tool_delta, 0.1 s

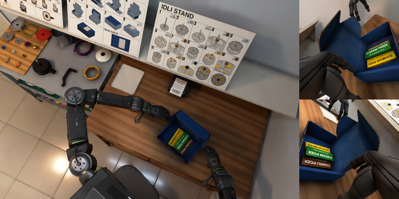R 300 1167 120, 3 98 19, -22 -18 96, 72, tips 12 -2 105, 17 81 106, 4 85 104, -11 81 102, -23 81 89. L 59 1169 344, 19 98 4, -97 18 16, 72, tips 13 2 104, 18 -80 106, 4 -85 105, -11 -81 103, -23 -81 89. Base. Camera 2122, 0 93 36, 100 0 0

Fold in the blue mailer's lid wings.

R521515500500500501499t500500500i500500500m500500501r500500500l500501499 L521485502500500499499t500500500i500500500m500501500r500500500l500500500 B500500500
